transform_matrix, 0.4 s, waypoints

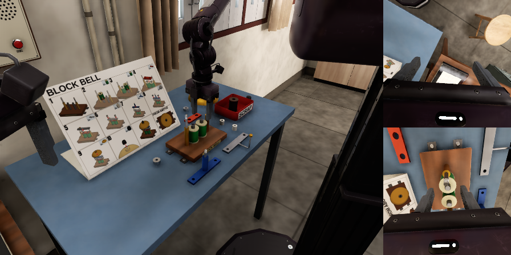R 371 -165 935, 0 0 -100, -92 40 0, 55. L 450 441 1158, 0 0 -100, 0 100 0, 110. Base. Camera 180 572 1382, 25 -79 -56, -96 -29 0
right matrix: -0.402 -0.916 -0.002 0.371 -0.916 0.402 0.000 -0.165 0.000 0.002 -1.000 0.935; gripper: 0.055
left matrix: -1.000 0.000 -0.003 0.450 0.000 1.000 -0.002 0.441 0.003 -0.002 -1.000 1.158; gripper: 0.110
base: 0.000 0.000 0.000

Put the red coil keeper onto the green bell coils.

right matrix: -0.402 -0.916 -0.003 0.388 -0.916 0.402 -0.001 -0.199 0.003 0.002 -1.000 0.997; gripper: 0.047
left matrix: -1.000 0.000 -0.002 0.450 0.000 1.000 -0.001 0.441 0.002 -0.001 -1.000 1.158
